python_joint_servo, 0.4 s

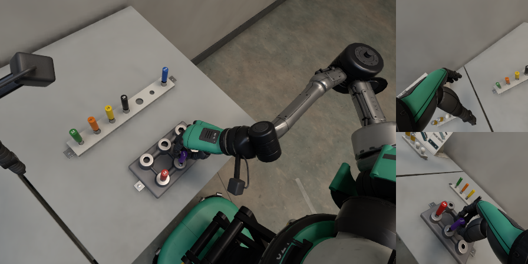R joints 93 55 -91 141 -135 70 -103, 398 -49 105, 8 12 -99, 94 32 11, 5, tips 14 38 123, 27 62 126, 5 53 124, -10 43 56, -22 42 51. L joints 87 35 -39 90 51 -105 33, 587 201 316, 0 0 -100, -100 0 0, 96, tips 15 12 123, 21 -106 124, 4 -106 125, -13 -107 122, -28 -104 102. Torso joints 239. Camera 344 137 664, 12 -41 -90, -73 -65 20
right.servo_j([1.629, 0.964, -1.588, 2.468, -2.362, 1.229, -1.805])
right.gripper.move(0.005)
right.move_thumb(0.014, 0.038, 0.123)
right.move_index(0.027, 0.062, 0.126)
right.move_middle(0.005, 0.053, 0.124)
right.move_ring(-0.010, 0.043, 0.056)
right.move_little(-0.022, 0.042, 0.051)
left.servo_j([1.526, 0.604, -0.688, 1.575, 0.898, -1.840, 0.576])
left.gripper.move(0.096)
left.move_thumb(0.015, 0.012, 0.123)
left.move_index(0.021, -0.106, 0.124)
left.move_middle(0.004, -0.106, 0.125)
left.move_ring(-0.013, -0.107, 0.122)
left.move_little(-0.028, -0.104, 0.102)
torso.move(0.239)

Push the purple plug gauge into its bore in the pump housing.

right.servo_j([1.612, 0.964, -1.601, 2.468, -2.392, 1.221, -1.797])
right.gripper.move(0.000)
right.move_thumb(0.020, 0.050, 0.119)
right.move_index(0.023, 0.048, 0.121)
right.move_middle(0.006, 0.053, 0.123)
right.move_ring(-0.010, 0.042, 0.056)
